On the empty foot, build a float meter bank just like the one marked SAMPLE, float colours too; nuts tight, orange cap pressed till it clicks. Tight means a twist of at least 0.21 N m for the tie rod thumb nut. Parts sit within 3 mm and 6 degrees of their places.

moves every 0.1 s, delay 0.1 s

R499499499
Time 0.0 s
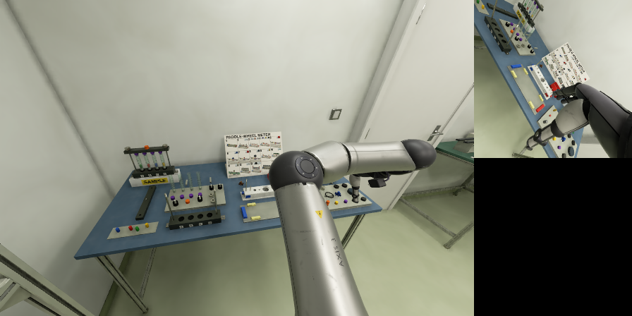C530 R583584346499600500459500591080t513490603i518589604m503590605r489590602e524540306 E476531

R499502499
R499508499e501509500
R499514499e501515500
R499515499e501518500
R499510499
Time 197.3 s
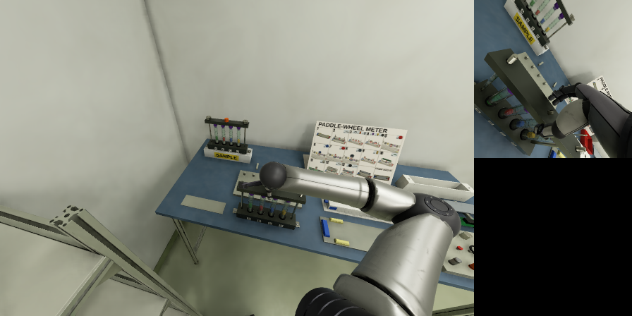C540 R530614343510599498524499597050t513508605i520570606m506571606r491534555e588569291 E476540

hold
hold
hold
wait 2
R500489500500497500500
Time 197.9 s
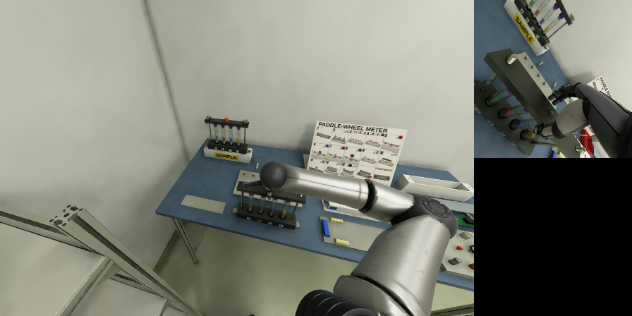C540 R530613343510599498524499597050t513508605i520570606m506571606r491534555e588570291 E476540

R503480502500494501500
R511476507499488501500
R519481513499482502500t500503500i499497500m499497500
R526488518499478502500i499498500m499497499
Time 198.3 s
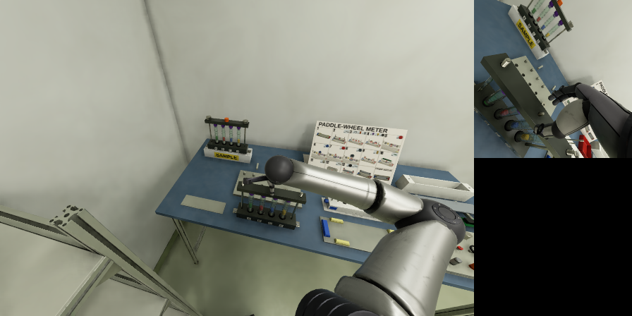C540 R533607345509600498513500599049t513509605i520570606m506570606r491534555e591571287 E476540

R530495520499476502500t501512498i499493499m500493498r500500498
R531501521500475502500t500502499i500498499m500498499r501500500
R531505521500475502500t500498500i500501500m500501500r500500501
R530511520500475502500r500500501
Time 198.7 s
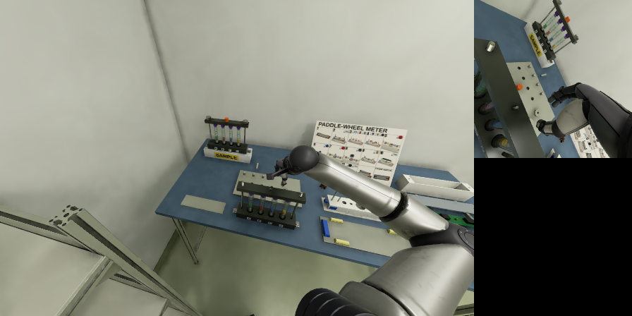C540 R543607352507600500485501599040t513513604i520566605m505566605r492534555e596577278 E476540

R529516519500475502500
R525523517499475502500
R521528515500475502500
R517532511500475502500
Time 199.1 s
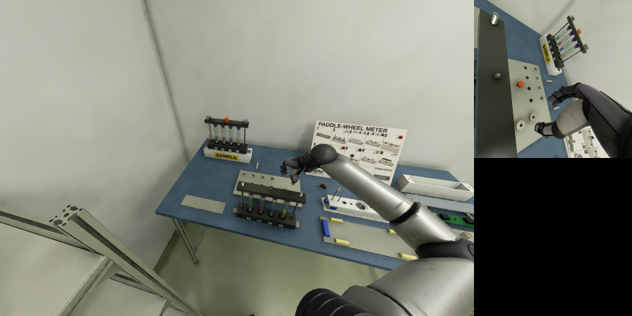C540 R552614358504600500457502590044t513511605i519568605m505568605r492534556e597579275 E476540

R513534508500475502500
R510536506499475501500
R507538505499475501500
R505538504500475502500
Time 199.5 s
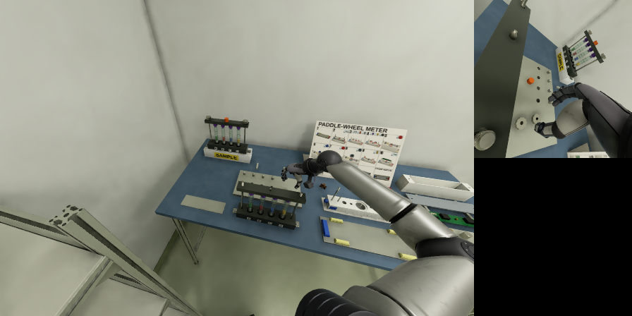C540 R556626361502600500433502574044t513511605i519568605m505568605r492534556e597579276 E476540

R504538503500475502500
R504539502500477502500
R504539502500479501500
R503538502500486501500
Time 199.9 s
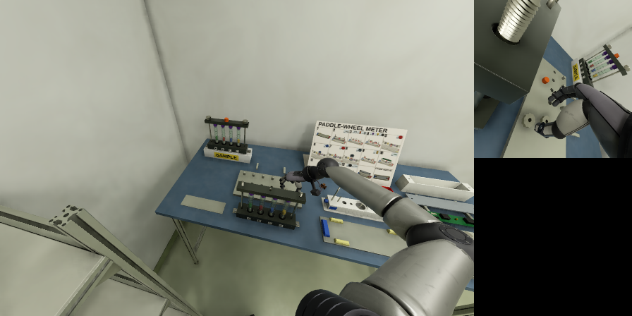C540 R557639362500600499416500554044t513511605i519568605m505568605r492534556e594577282 E476540

R502534501
R501523501
R500511500
hold
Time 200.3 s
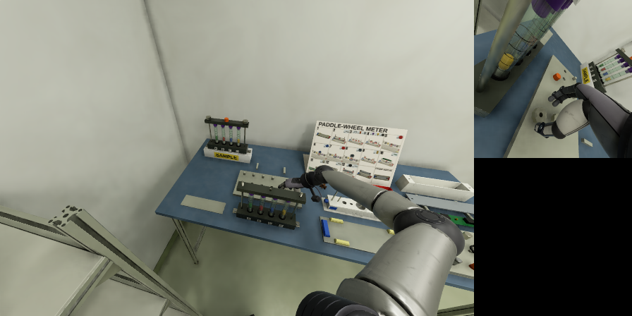C540 R558648363499600499412500548044t513511605i519568605m505568605r492534556e591576286 E476540

R499500499
hold
hold
R499504500
R499509500t500505500i500496500m500496500
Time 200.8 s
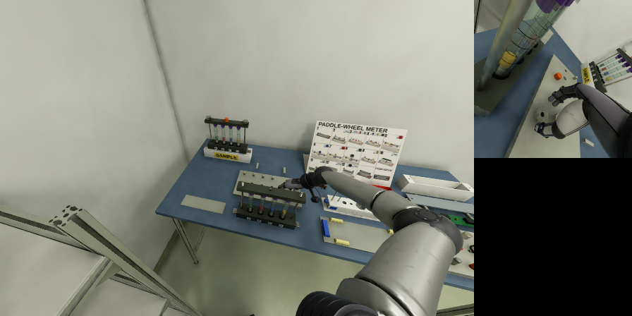C540 R558649363499600499412500548044t513511605i519568605m505568605r492534556e591576287 E476540

R499513500t500506500i500495500
R499513500i500495500m500496500
R499509500t500505500i500495500m500496500
Rt500504500i500495500m500496500
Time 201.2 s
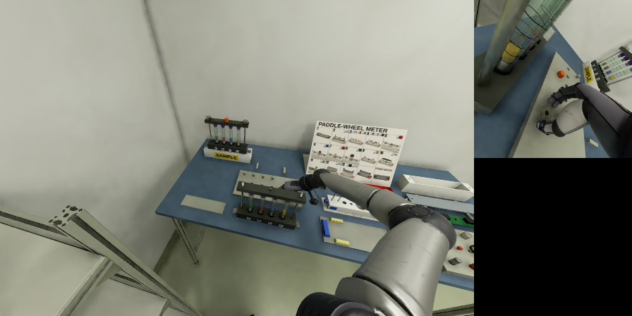C540 R558653363499600499412500548033t513517605i519562605m505563605r492534556e590576289 E476540

Rt500504500i500495500m500496500
Rt500504500i500495500m500496500
Rt500502500i500495500m500496500
Rt500499500i501500500m500496501
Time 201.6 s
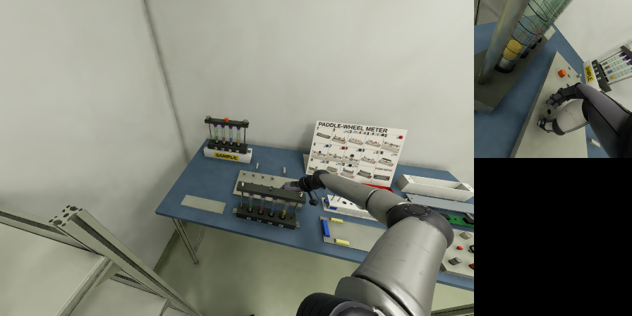C540 R558653363499600499412500548026t513519605i520557606m505558605r492534556e590576289 E476540

Rt500504499i500498499m500499500
Rt500511498i500496499m500498499r500500498
Rt501514497i499494499m500497498
Rm500496498r500500497
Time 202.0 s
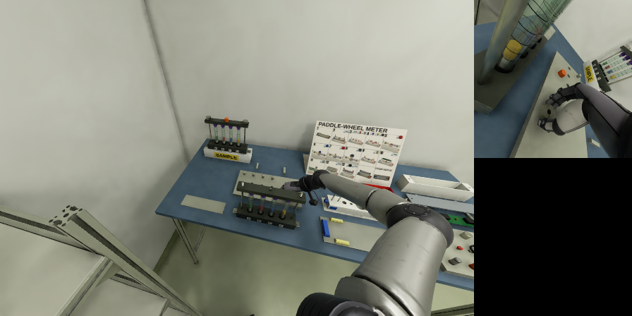C540 R558654363499600499412500548024t513521605i520557606m505558605r492534554e590576289 E476540

R499492498t501512497i499493498m500494498
R499480497r500500498
R498465494500502500500t501512497r500500498
R497452489500506500500t501513497i499493498r500500498
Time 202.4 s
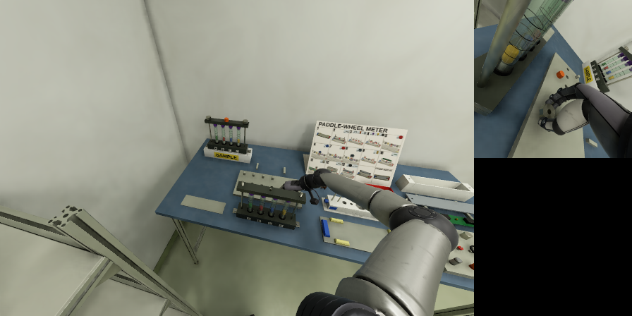C540 R558649362499600499413500549023t513521605i520556605m505558605r492534551e592576286 E476540

R497443485500510500500r500500498
R498438484500514500500m500494498r500500498
R498437483500516500500r500501498
R498438482500516500500
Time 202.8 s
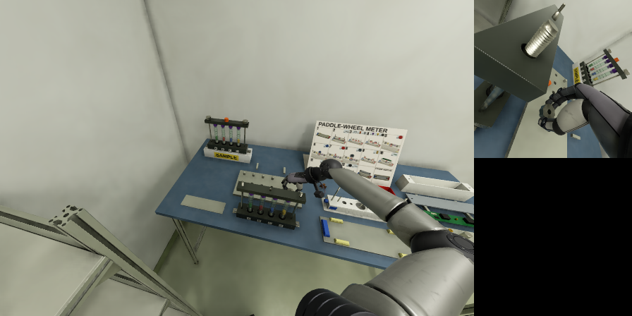C540 R557629358499600500420499560023t512521605i520556605m505557605r492534549e597581275 E476540

R498439479500516500500
R498440476499516500500t502514496r500501499
R497446473499515500500
R496455471499513500500
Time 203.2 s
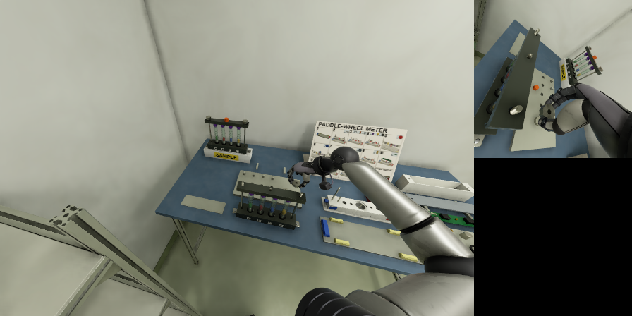C540 R557612351499600500431499572023t513521604i520556605m505558605r492535548e599583269 E476540

R495467469500510500500
R495479468500508500500e503507480
R496492471
R497504478
